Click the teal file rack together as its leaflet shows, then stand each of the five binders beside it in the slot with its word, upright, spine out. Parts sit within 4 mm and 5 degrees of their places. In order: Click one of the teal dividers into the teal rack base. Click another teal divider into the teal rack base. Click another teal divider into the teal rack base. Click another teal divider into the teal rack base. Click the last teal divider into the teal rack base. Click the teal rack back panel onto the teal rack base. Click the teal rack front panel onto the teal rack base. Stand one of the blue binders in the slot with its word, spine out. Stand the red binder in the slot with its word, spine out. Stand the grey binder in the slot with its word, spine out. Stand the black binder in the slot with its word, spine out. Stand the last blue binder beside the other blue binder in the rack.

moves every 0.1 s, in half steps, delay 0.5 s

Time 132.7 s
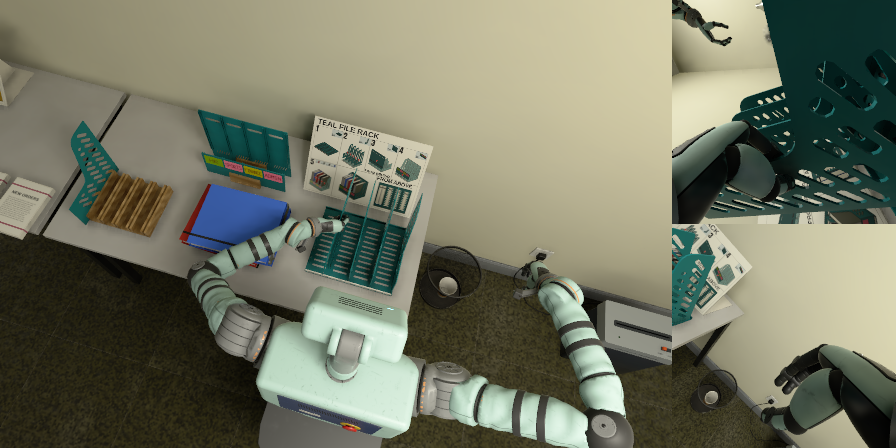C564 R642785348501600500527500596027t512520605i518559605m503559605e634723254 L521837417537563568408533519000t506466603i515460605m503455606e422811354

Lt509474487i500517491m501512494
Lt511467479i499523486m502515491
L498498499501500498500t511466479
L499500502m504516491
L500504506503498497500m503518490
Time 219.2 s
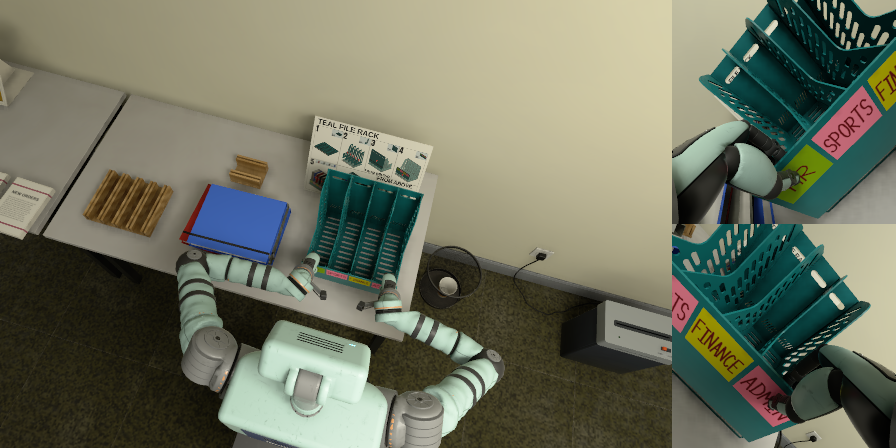C564 R557847363505599516524484596000t512533604i517543605m502543605e612802294 L499848379505599516473516405000t513466603i518457605m502456604e418795357

hold
R500498500
L498498501
Lt502476488i498521489m502511494
hold
Rt502527486i498480490m503489494
Lm498508495
R502498499 L500498500
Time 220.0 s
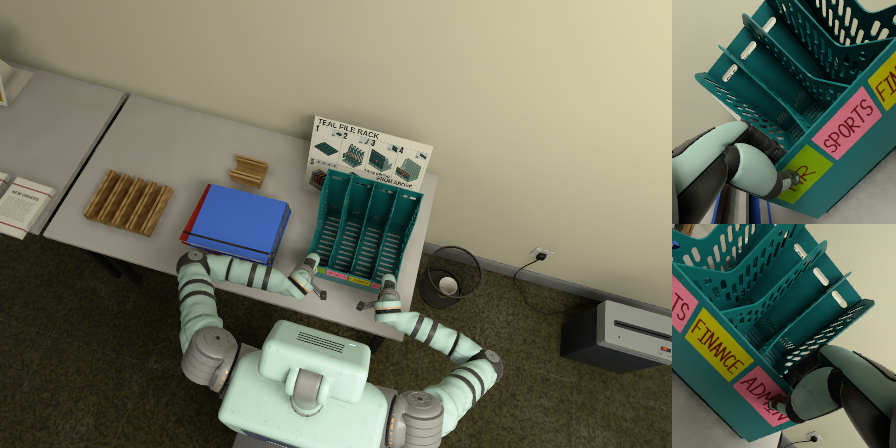C564 R557848363505599516524484596000t512533604i517543605m502543605e612802294 L499849379505599516473516405000t513466603i518457605m502456604e418796357

R502502501 L502500501
R503504503502500499500e501494504 L502500506502500499500t502475487m501510494
R504502505 L501502510
R504500507 L501502510502500501500
R505500509 L500498508
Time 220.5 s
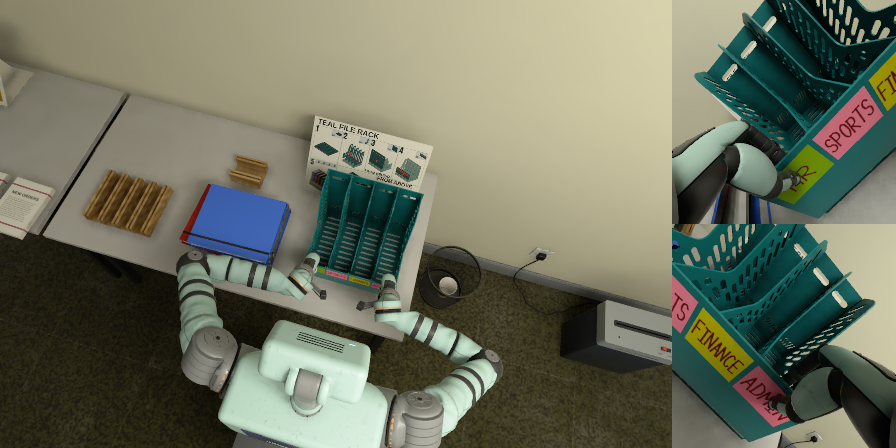C564 R557848364505599516524484596000t512533604i518543606m501543605e612802294 L499849379505599516473516405000t513467604i517457605m504457604e418796357

R504498507 L500496506
R505496503 L501496504
R506496500502500499500m503488493 L501496502
R506498498 L502496499
L502496501500500500500
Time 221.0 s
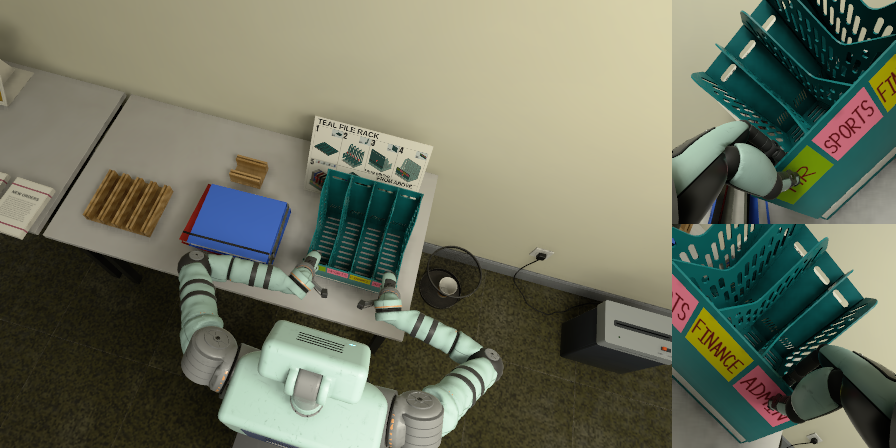C564 R557850366505599516524483595000t512533604i518543606m501543605e612801295 L500850382505598517473518405000t512467604i517457605m502457604e419796357

R502498499
R502498501498500501500 L501498502
R501496502 L501498502498500501500
R501496502498500501500 L501498502496500501500
R501496502496500501500 L501498502496500501500
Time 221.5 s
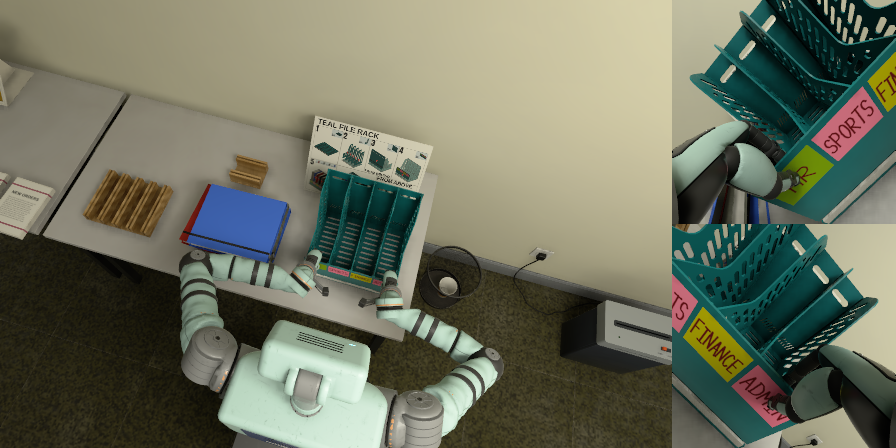C564 R558850367505598517524482595000t513533604i518543606m504543606e612801295 L501850383505598517473518405000t512467604i517457605m502457604e420796357

R501498502494500502500 L499498504496500501500
R501498502 L499498504
R500498500498500501500 L499498502498500501500
hold
R500496500
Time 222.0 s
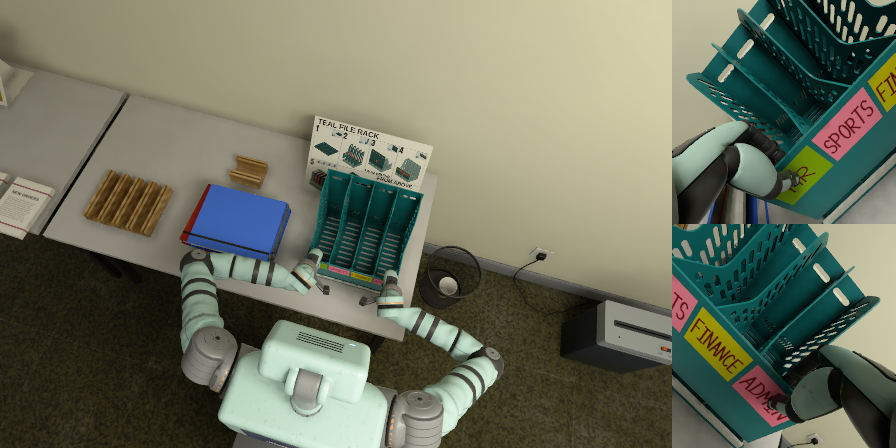C564 R559850368504599515525484596000t513533604i518543606m505543606e612800295 L501850384504599515472516405000t512467604i517457605m502457604e420795358

hold
hold
R499500498 L499500498
R499504498 L499504498
R497510497 L499510498
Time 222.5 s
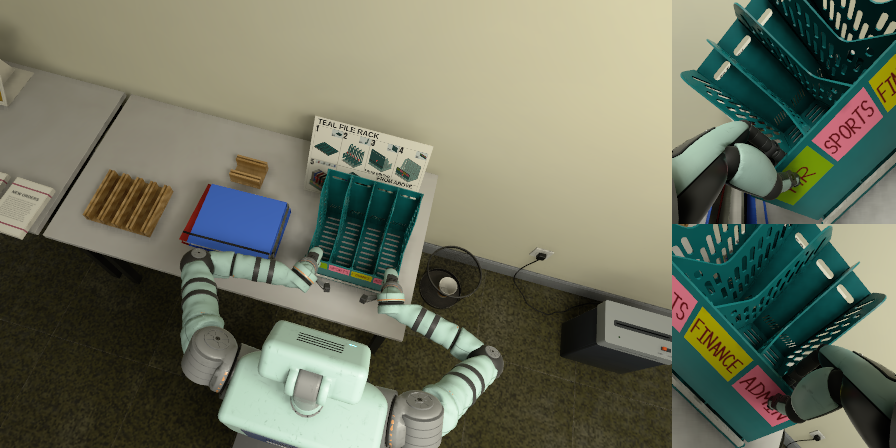C564 R559850368503599513525487596000t513533604i518543606m505543606e612800296 L501850384504599513472513405000t512467604i517458605m502457604e420794358

R497514497 L499512498
R499514498 L498512499
R499512498 L498510499
R499508498 L497506497
R499504498 L497504497e503498503
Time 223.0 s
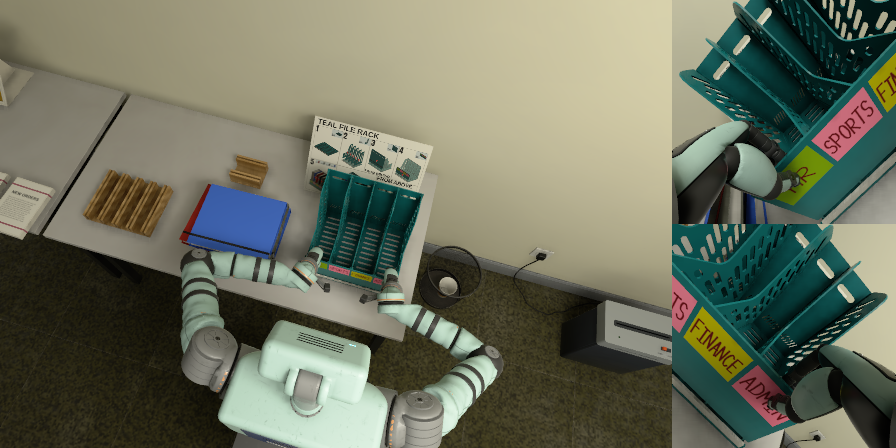C564 R559851368504599513525487596000t513533604i518542606m505543606e611800296 L501852384504599513472513405000t512467604i517458605m502457604e420795358

R499504498
hold
hold
R500498500 L500498500
Li499520488m503511493
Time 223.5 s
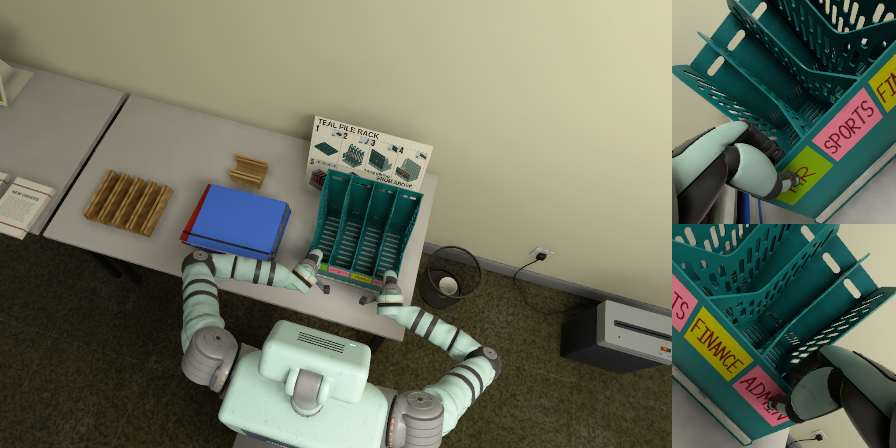C564 R559855368503599513525487596000t513533604i518542606m505543605e611802295 L501855384504599513472513405000t512467604i517458605m502457604e421796358

hold
hold
R499498498
hold
L499496498
Rt503527485i497480489m500489493
R499496498
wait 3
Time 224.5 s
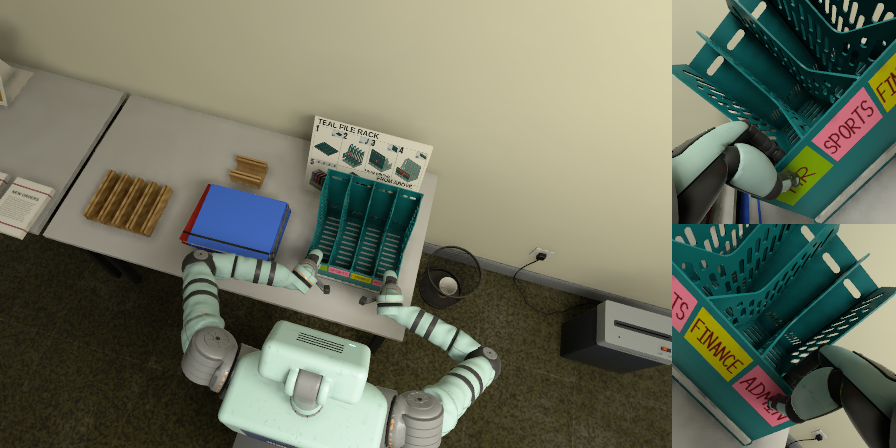C564 R559855368503599513525487596000t513533604i518542606m505543605e611802295 L501855384503599513472513405000t512467604i517458605m502457603e421796358

Rt502523490i498484492m502491495 Lt501479490i499516492m502509495
Rt501509497i499494497m501497498 Lt500492497i500506497m501503498
Rt500499500i501500500m500501500 Lt500501500i500499500m500499500
Rt500499500i501501500 Lt500501500m500499500
R499498498t500498500i500501500m500501500 L499498498t500501500i500498500m500498500
Ri500502499m500502499 Lt500502500i500498500m500498500
Rt500495499i500506499m500506499 Lt500505500i500494500m500494500
Rt500490500i500514499m500513500 Lt501512500i500488500m500489501
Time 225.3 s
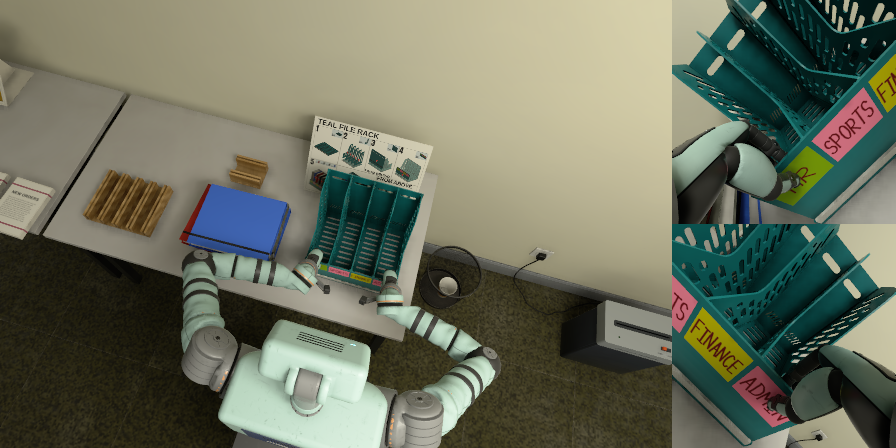C564 R559854368503599513525487596000t513532604i518543606m502543605e611802295 L501855384504599513472513405000t512469604i517457605m501456604e421796358

Rt500485500i499517500m501515500 Lt501515500i500483500m501484501
Rm501513501 Lt501510500
Rt500494500 Lm502492500
Lm501497500
hold
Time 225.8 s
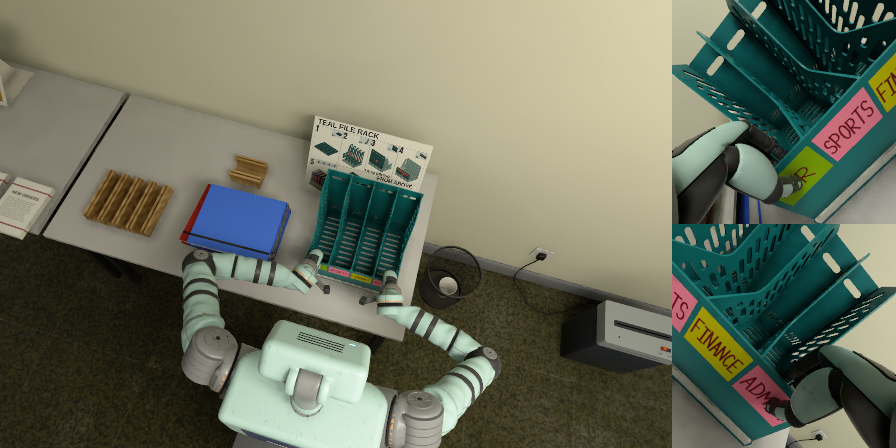C564 R559855368503599513525487596011t513526604i519550605m502550605e611802295 L501855384504599513472513405012t512475604i517450605m501450604e421796358

hold
R499496498 L499496498
R499490498 L498488499
R499480498 L498478499
R499456498 L499456498
R498430499 L499432496
R498410499e513462517 L497414497e492456517
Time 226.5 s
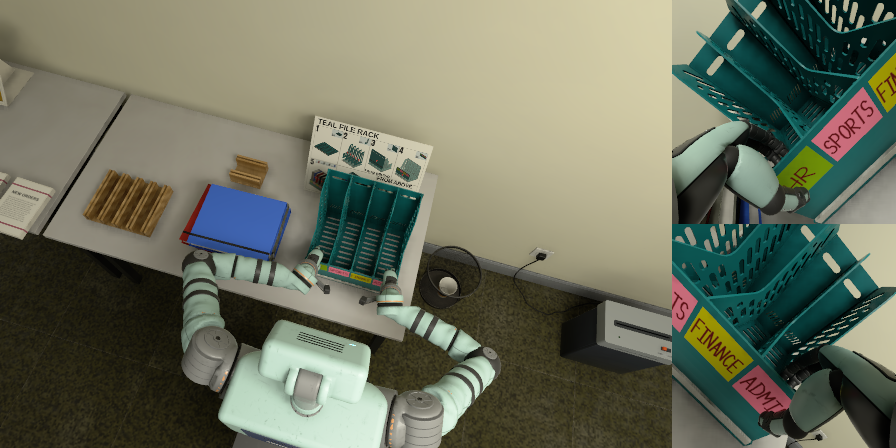C564 R559855368503599513525487596035t513515604i518563605m503563606e611802295 L501855384504599513472513405035t513485604i517437605m503437605e421796358

R499398496t500498500i500502500m500502499e514452521 L493408496500502500500e490446517
R499392496t500492500i500508500m500508499e512448521 L474410495498506501500
R499388498t500487501i500513501m500513500e511444524 L450416493497510503500
R502386499t500485500i500515500m500515500e511438524 L425428492497514503500
R504386501e509432523 L407438495497518503500
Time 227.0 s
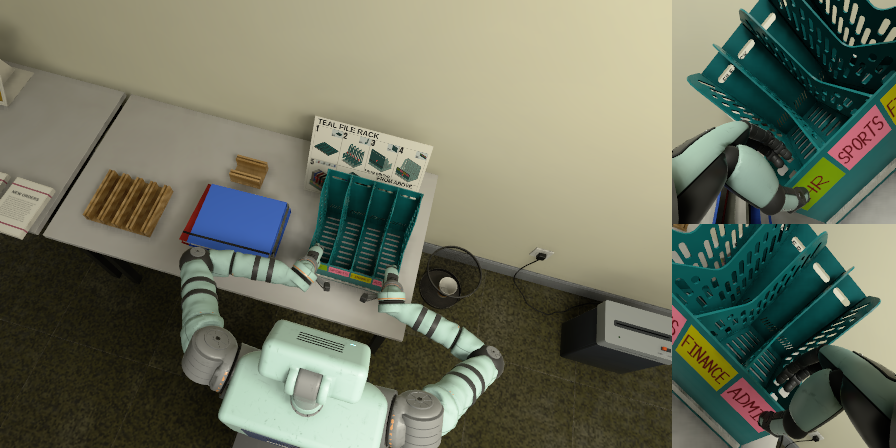C564 R559843368503599513525487596035t513515604i518563605m503563606e613796297 L501843384504599513472513405035t513485604i517437605m503437605e419789360

R501390502e505430524 L401444497495518504500
R498398501i500502500 L399448498494518502500
R499424498 L399450498494520502500
R501450498 L402450499495520504500
R502474499 L401448497495520504500
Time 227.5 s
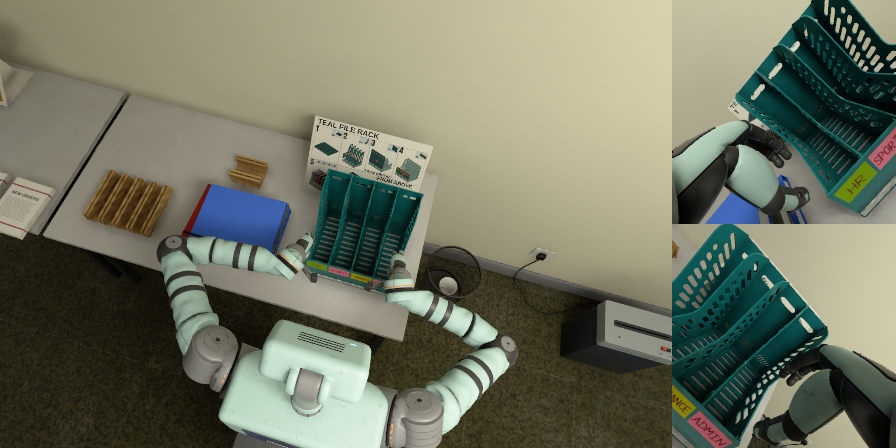C564 R559813368503599513525486596063t512502605i518578606m503577605e617780303 L488822383504599511463512408035t513485604i517437605m503437605e401771356

L399446496495520504500
R501498498 L400446493494520502500
L403446495494520502500
L407448495495518504500
L416452497496516501500
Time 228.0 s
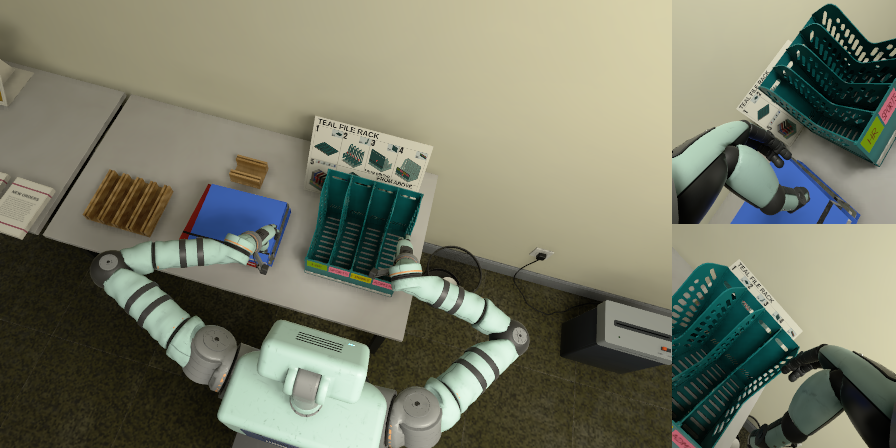C564 R559793368503599513525487596070t512498604i518581605m503580605e617768306 L461808383502600506447506416035t513485604i517437605m503437605e378747331

L435464498498514501500
L456476500498508501500
L477486500498504501500
hold
L499496498
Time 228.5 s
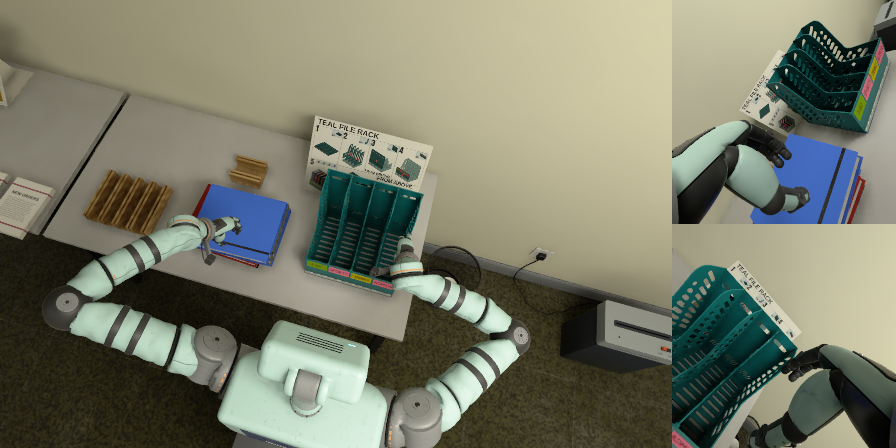C564 R559793368503599513525487596070t512498604i518581605m503580605e617768306 L434794381500600501432501427035t513485604i517437605m503437605e375731307

hold
hold
hold
hold
R503496495
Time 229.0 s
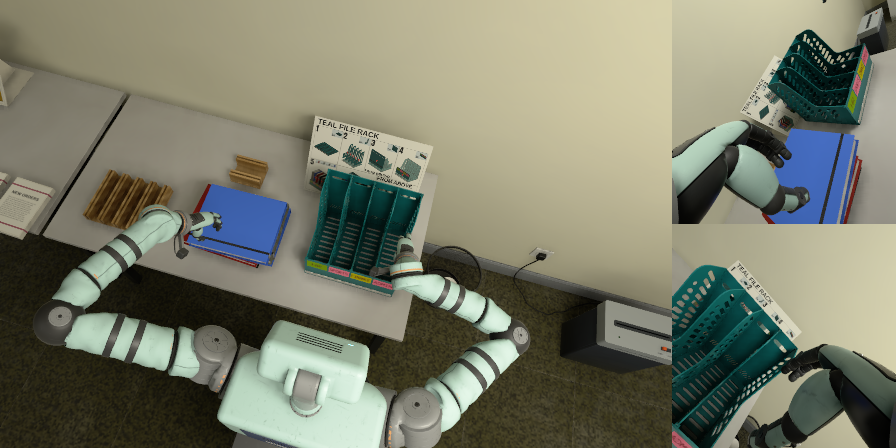C564 R559793369503599513525487596070t512498604i518581605m503580605e617768306 L426790381501600500428500431035t513485604i517437605m503437605e375730304

hold
R501498498
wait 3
R496496501502496499500
R488492508504490499500e495498505
R478490517508484498500e493494510
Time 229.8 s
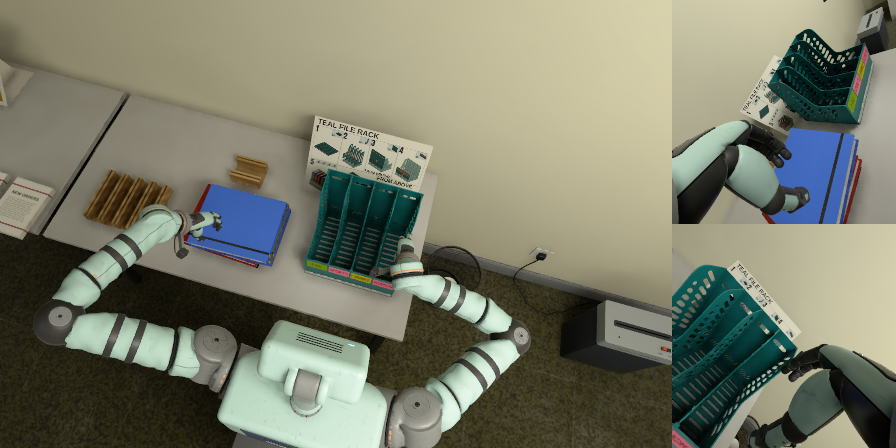C564 R559793368504599513525487596070t512498604i518581605m503580605e617768306 L426790381501600500428500431035t513485604i517437605m503437605e375730304

R465486524512478497500e490492515
R455480532515470494500e485490521
R445472539521460492500e483484521
R434468544528452488500e483482521
R424458547536446481500e478480525
R413448546543440475500e473476529
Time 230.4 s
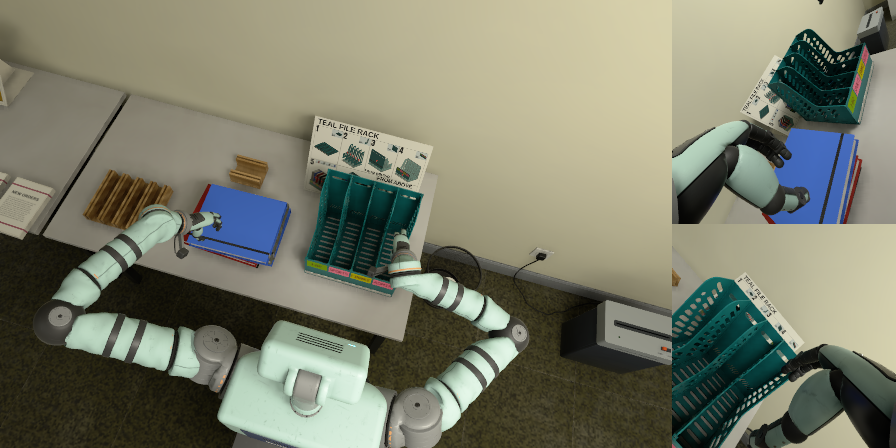C564 R554791373504598518513481597070t512498604i518581605m503580605e615767308 L426790381501600500428500431035t513485604i517437605m503437605e375730304

R401438541553432468500e469472530
R390432529564426461500e465472531
R379428514572422454500e463466529
R372428495581418448500e458460529
R366438470589414441500e454460528
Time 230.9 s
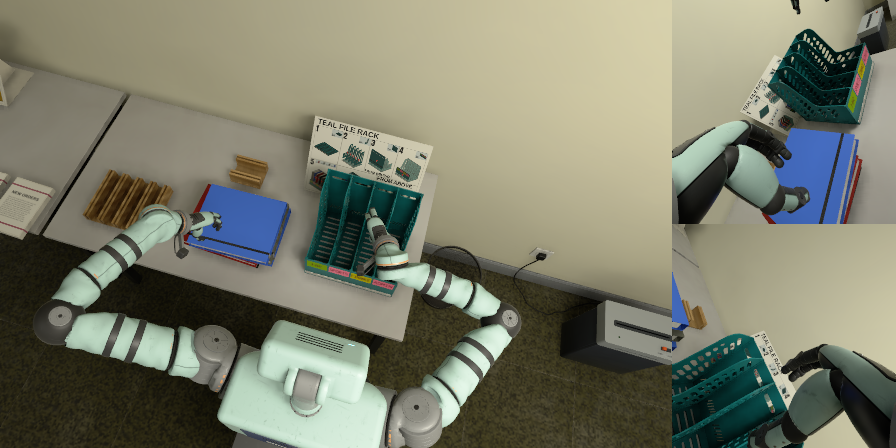C564 R537783385504590543470460587070t512498604i518581605m503581605e611762314 L426790381501600500428500431035t513485604i517437605m503437605e375730304

R368458444594410436500e455456523
R379484424597408431500
R396516411596406427500 L501496498
R422546408593404424500
R452572414587406419500
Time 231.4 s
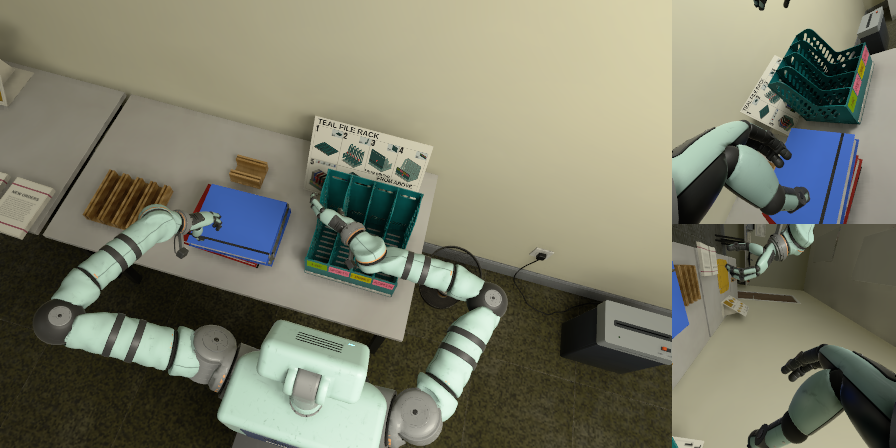C564 R499762390482539590408462498070t512498604i518581605m503581605e597749324 L426791382501600500428500431035t513485604i517437605m503437605e375730304

R485588427580408417500e441450506
R519594445570410418500e443456504
R548592465559416416500e444456499
R569578487551424417500e443454496
R584560503541434418500e445462495
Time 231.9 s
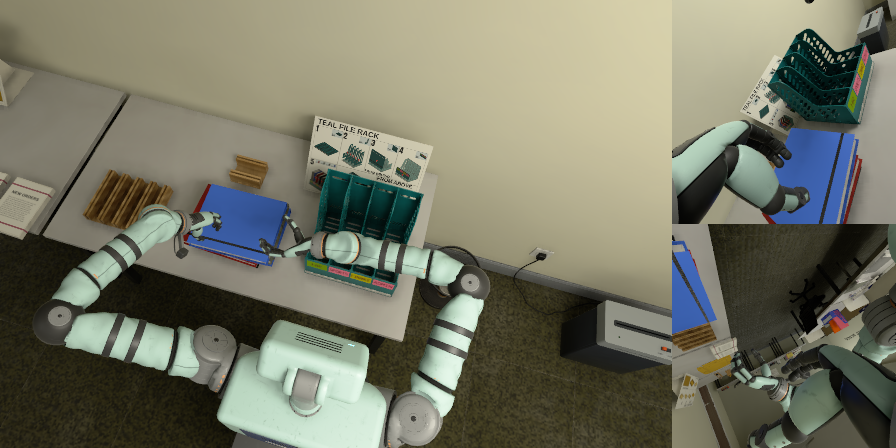C564 R472769367419502558453558433070t512498604i518581605m503581605e583736329 L426790382501600500428500431035t513485604i517437605m503437605e375730304

R589540514532444422500e448466494
R587522521525456428500e452470493
R582504524519464436500e456472492
R571494521514472446500e462478492
R557488519512482455500e467482493
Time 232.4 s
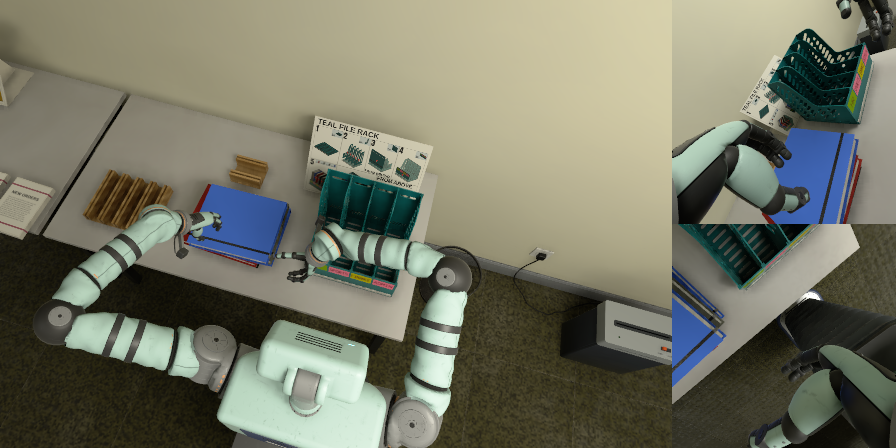C564 R486794358416555502553582479070t512498604i518581605m503581605e570724328 L426790382501600500428500431035t513485604i517437605m503437605e375730304

R544486515509488464500e473486493
R529486508505492476500e480494497
R515490502502496487500
R506494498
R503498497
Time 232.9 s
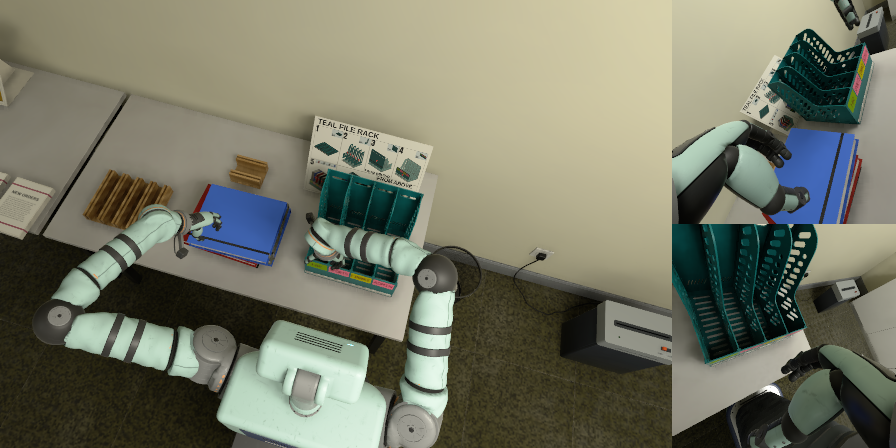C564 R507797364458591493590542513070t512498604i518581605m503581605e561717326 L426790382501600500428500431035t513485604i517437605m503437605e375730304

hold
hold
B501501500
B504508500
B510519500
B516530501
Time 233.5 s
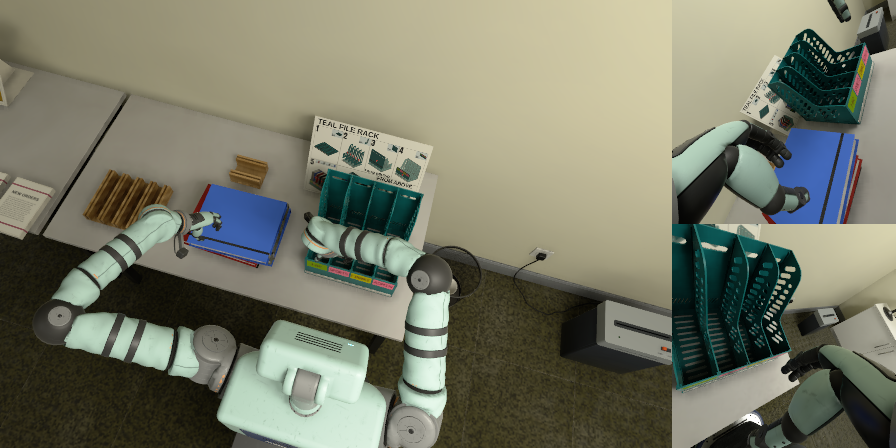C564 R512795366470595494593531518070t512498604i518581605m503581605e558716325 L426790382501600500428500431035t513485604i517437605m503437605e375730304

B521540501
R488500510499500498500 B524548501
B527552501
B528554501
B527553501
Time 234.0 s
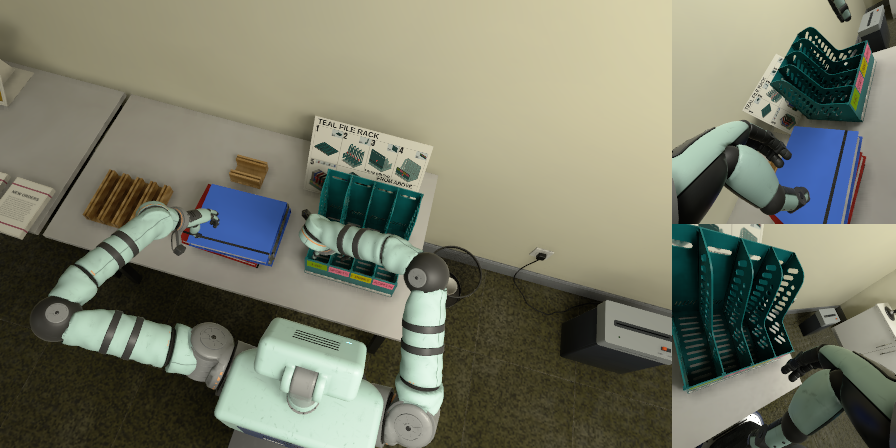C564 R507795370469595494593532518070t512498604i518581605m503581605e552717331 L421789386500600500428500431035t513485604i517437605m503437605e368730310

B525549501
B522542501
B518534500
B512523500
B506511500
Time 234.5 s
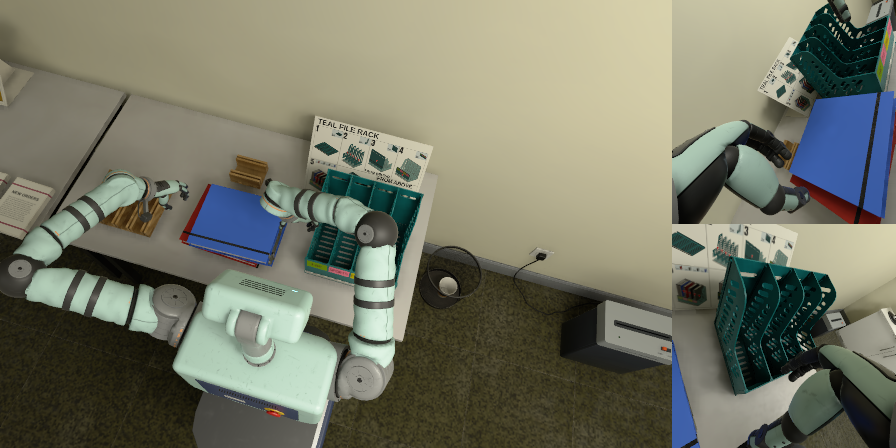C564 R481796394470595494593531518070t512498604i518581605m503581605e528716353 L395791410501600500428500431035t513485604i517437605m503437605e345730331

hold
hold
hold
hold
hold
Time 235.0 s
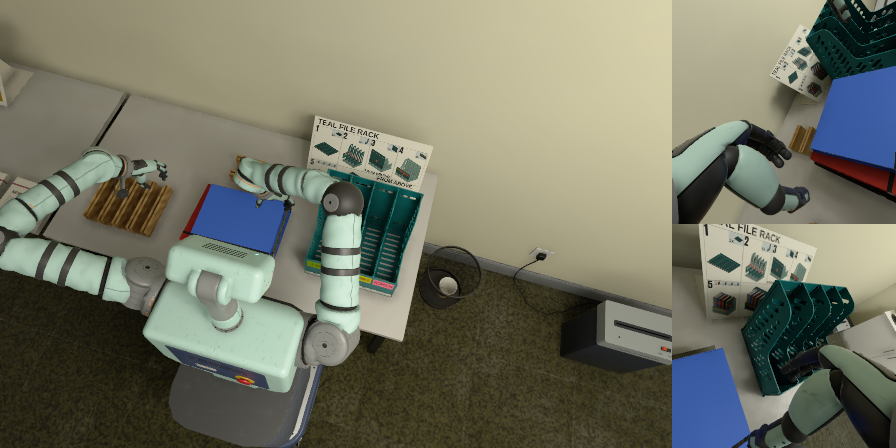C564 R468796407470595493594530518070t512498604i518581605m503581605e516716365 L382791422501600499428500430035t513485604i517437605m503437605e333730343

hold
hold
hold
hold
R507510496500504508500
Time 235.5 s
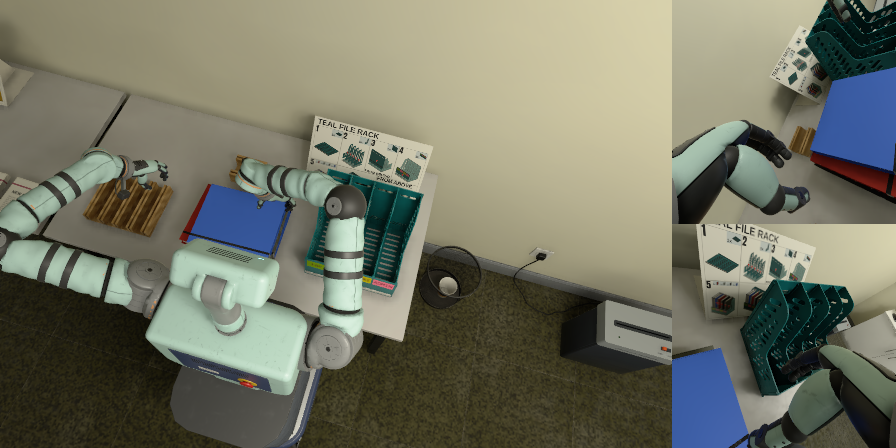C564 R469795406470595494593531518070t512498604i518581605m503581605e515716366 L383790421501600500428500430035t513485604i517437605m503437605e332730344

R510526497501510518500
R517546495502518531500
R526560491501522539500
R532566487502524543500
R532566487502526545500
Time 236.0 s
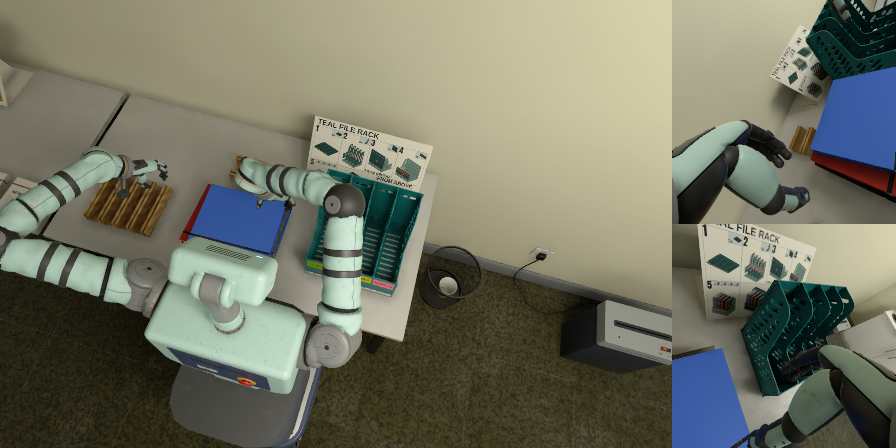C564 R469797406467594494593533517070t512498604i518581605m503581605e517717366 L383790421501600500428500430035t513485604i517437605m503437605e332730343

R528570488502526543500
R522576490501522541500
R514590492502520537500
R510598493500518531500
R507578496500512523500
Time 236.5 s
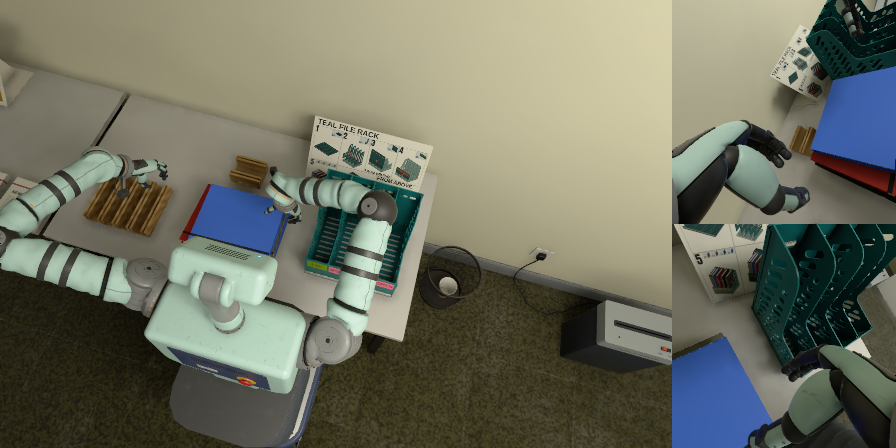C564 R474813405436577506577564500070t512498604i518581605m503581605e541732368 L383790421501600500428500430035t513485604i517437605m503437605e332730343

R505552496502508514500
R503526497502504508500
hold
hold
hold
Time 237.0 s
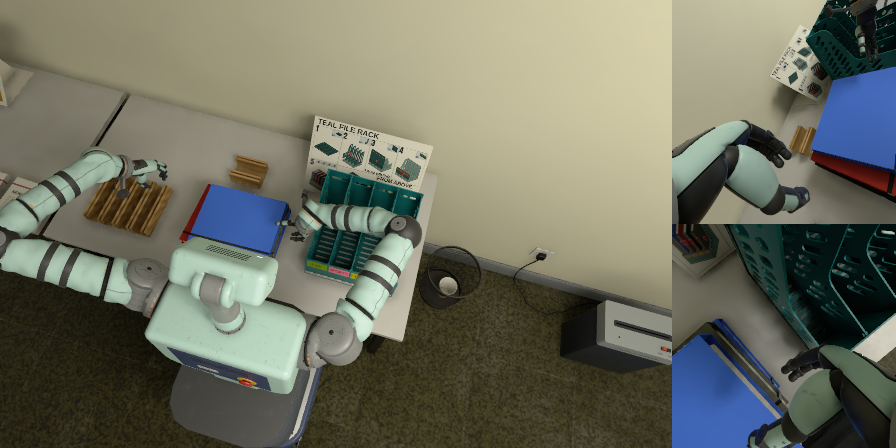C564 R477836404417553519552585488070t512498604i518581605m503581605e555756365 L383790421501600500428500430035t513485604i517437605m503437605e332730343

R501498498
hold
hold
hold
hold
R490506501
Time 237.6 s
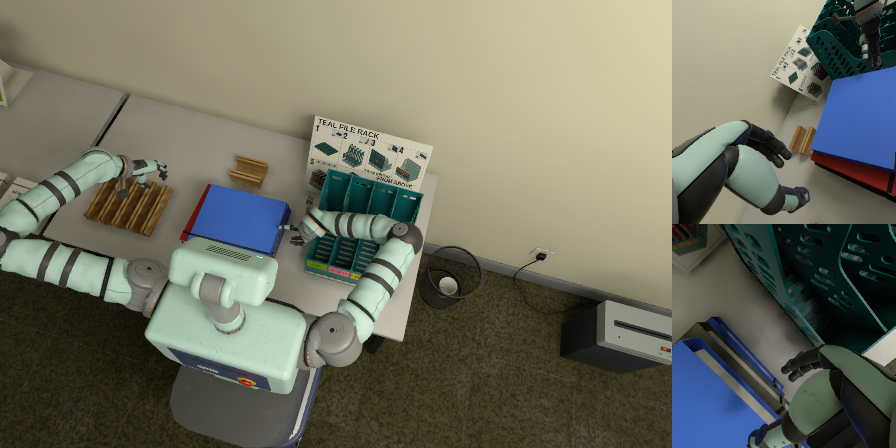C564 R477839404416550521549587488070t512498604i518581605m503581605e557760365 L383790421501600500428500430035t513485604i517437605m503437605e332730343

R478516504
R465520508
R452518513t500505500i500497500m500497500
R450508514t500507500i500492500m500491500
R455498510i500490500m500495500
R469496507t500506500i500495500m500495500
R484496502t500502500i500501500m501500500
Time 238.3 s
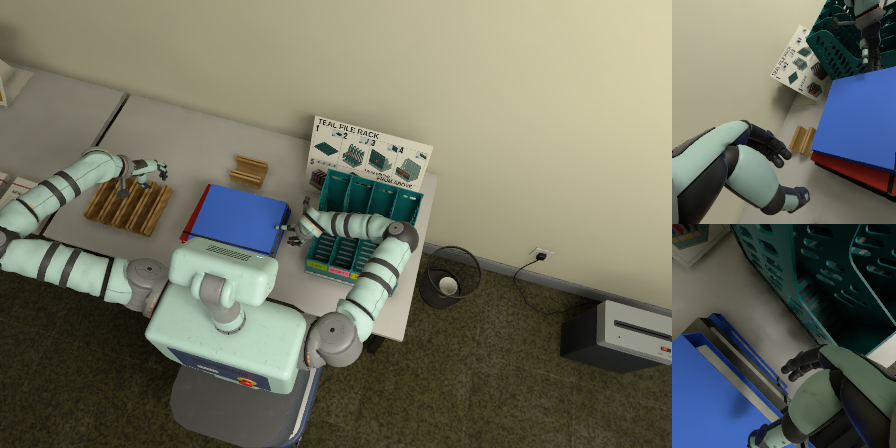C564 R473843405416550521549587488070t512498604i518581605m503581605e552763367 L383790421501600500428500430035t513485604i517437605m503437605e332730343

R494496500t501512500i500495500m500495500
Rt502525497i500484499m500491499
Rt503537490i499474496m500486498
Rt502526492i499481496m500491498
Rt503529489i499479495m500493498
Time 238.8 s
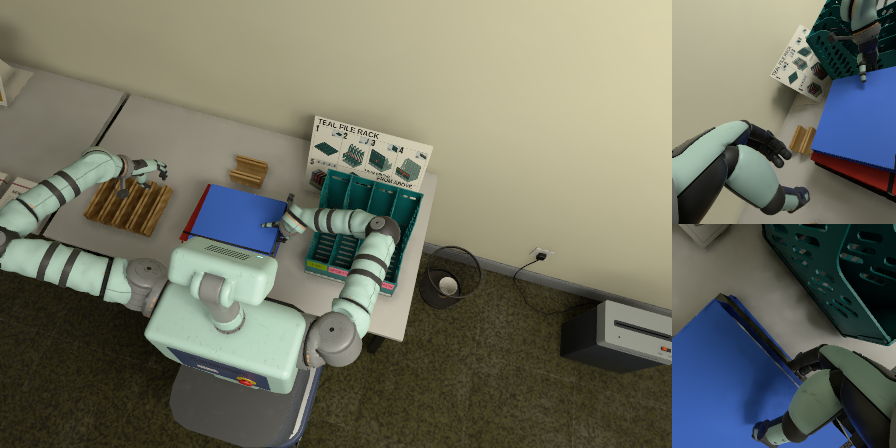C564 R462844408416550521549586488054t513506604i518573605m503573605e543766372 L383790421501600500428500430035t513485604i517437605m503437605e332730343

Rt503529489
Rt504536484i500474493m501487497
hold
hold
hold
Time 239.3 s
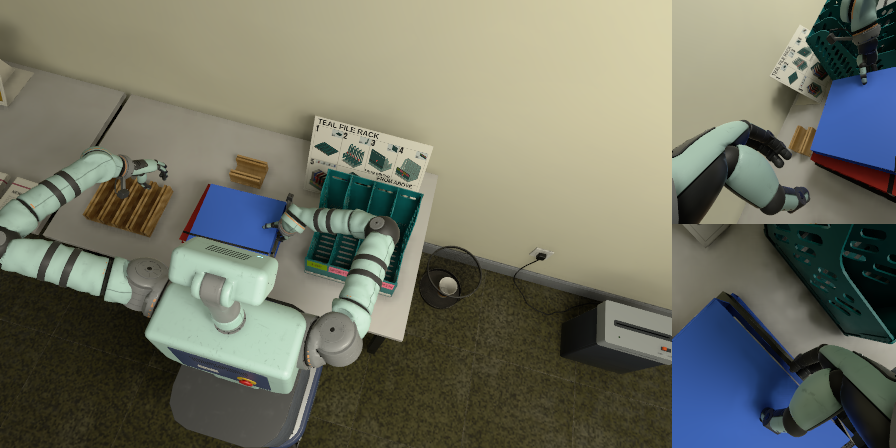C564 R462844408416549521548587488033t513519604i517564604m503564604e543766372 L383790421501600500428500430035t513485604i517437605m503437605e332730343

Ri499477494m500489497
hold
hold
R503486497
R505472495
R507454494
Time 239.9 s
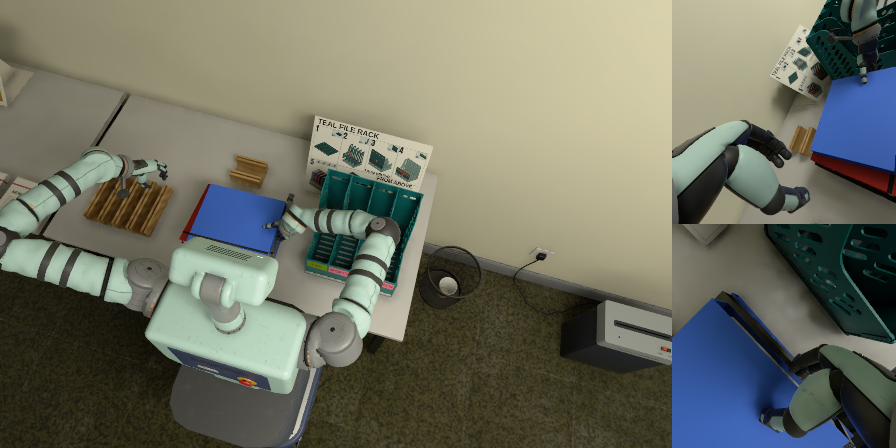C564 R462844408415548521547587488031t513518604i518562604m504562605e544767371 L383790421501600500428500430035t513485604i517437605m503437605e332730343

R510438493e510450497
R515428494e516444491
R517420493e516448489
R515418494499500496500e513444488
R513420494498502492500i499478493m500488496
R513422496494506485500
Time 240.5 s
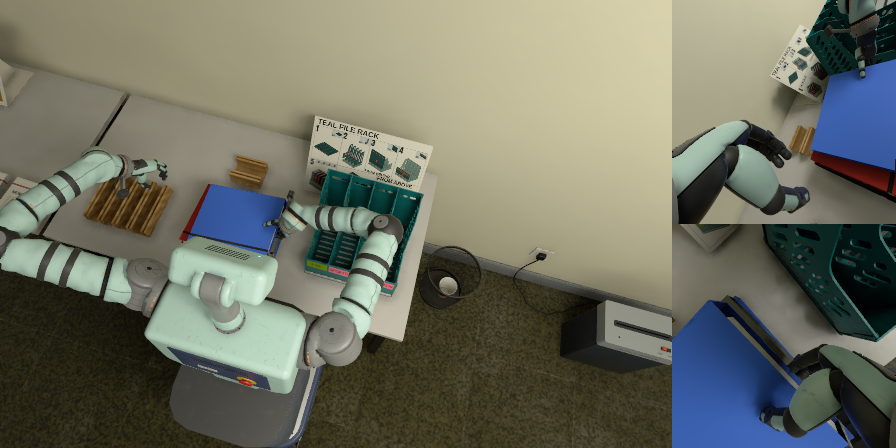C564 R463837408416549521548587488029t514520604i518561605m504561605e545763371 L383791422501600500428500430035t513485604i517437605m503437605e332730343

R513428496491508475500
R513428494490508472500
R513430494489510470500
R513430494489510468500
R513430494489510468500
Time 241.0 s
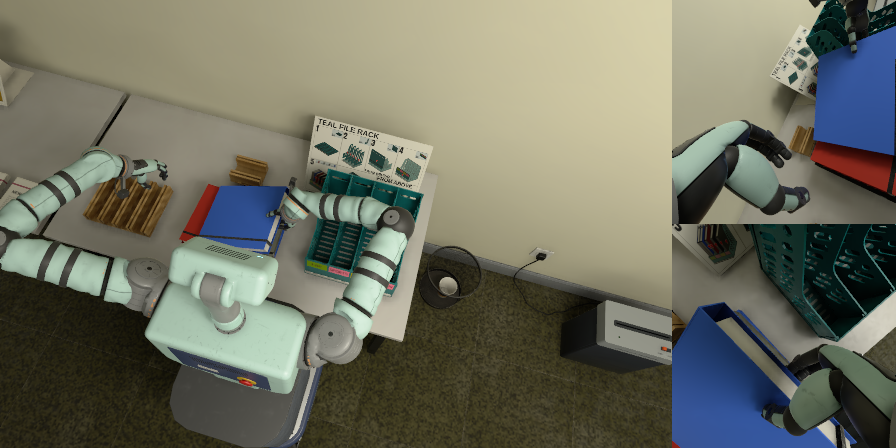C564 R467815407421557522555582485026t514522603i518561605m504561604e548743368 L383790421501600500428500430035t513485604i517437605m503437605e332730343

R509428495489512468500
R507426496488516470500
R507426494486518473500
R507428494486520473500
R507428496487520475500
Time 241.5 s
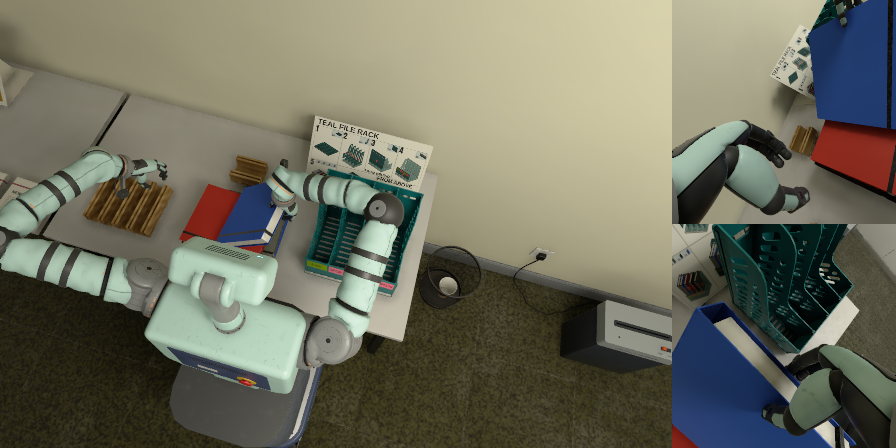C564 R472797406445581521575559471026t514522604i518560605m504561604e536724366 L383790421501600500428500430035t513485604i517437605m503437605e332730343

R505432496485522477500
R503442497489526482500
R499452498490528488500
R496462499494532493500
R493472498495536497500
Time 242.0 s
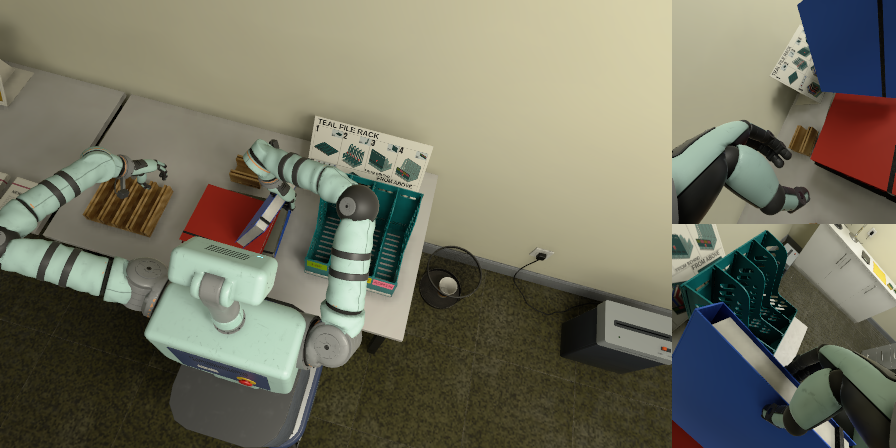C564 R474779405473595515581531451026t514522604i518560605m504561604e519711362 L383790421501600500428500430035t513485604i517437605m503437605e332730343

R491476498496536501500
R491476498499536502500
R491476498498538501500
R491478498498534501500
R495486497499520502500
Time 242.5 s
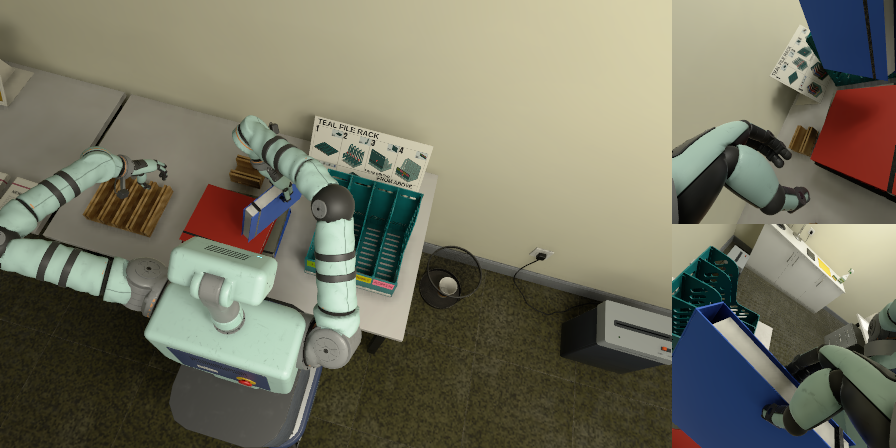C564 R474768405487599511566517427026t514522604i518560605m504561604e508709361 L383790421501600500428500430035t513485604i517437605m503437605e332730343

hold
hold
hold
hold
hold
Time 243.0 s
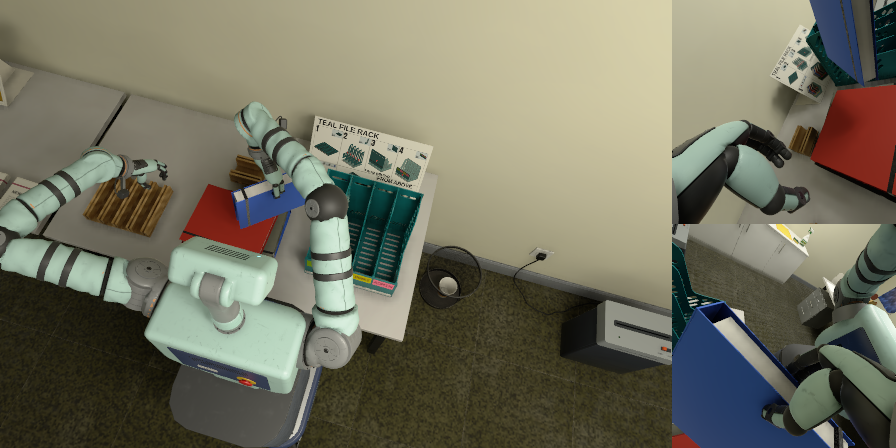C564 R471764406490599512541515410026t514522604i518560605m504561604e506711362 L383790421501600500428500430035t513485604i517437605m503437605e332730343

R502494493
hold
hold
hold
R497486497500518500500
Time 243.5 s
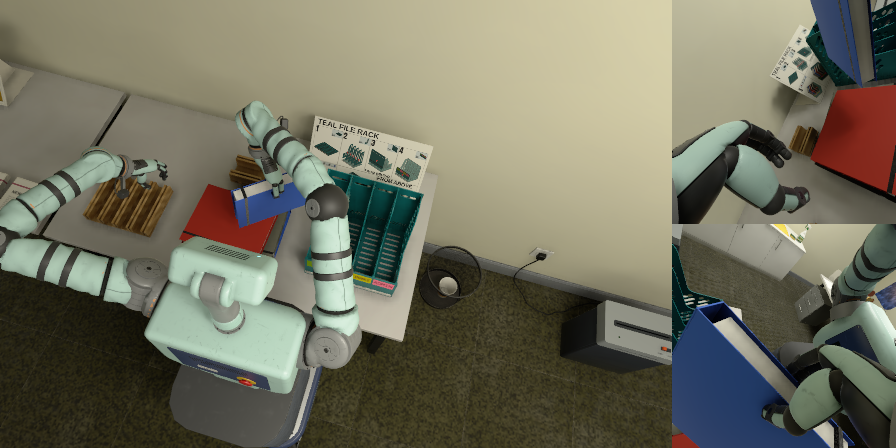C564 R471764406490599512541515410026t514522604i518560605m504561604e506711362 L383790421501600500428500430035t513485604i517437605m503437605e332730343

R493478498498534501500
R491476496496536501500
R491476496496536501500
R489476499498538501500
R489476499499538502500
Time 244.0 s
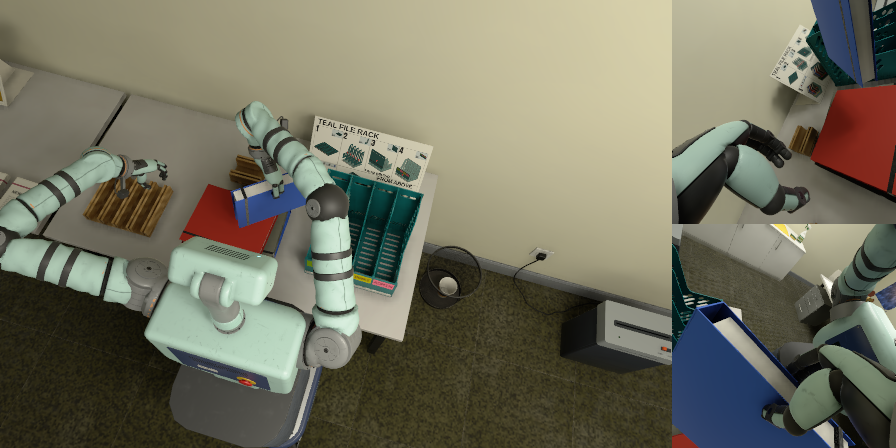C564 R471763405490599512539515409026t513522604i518560605m504561604e506711362 L383790421501600500428500430035t513485604i517437605m503437605e332730343

R491478498497536503500
R491478498496536501500
R489478499496536501500
R489478499498536501500
R491476498498538501500e503496497
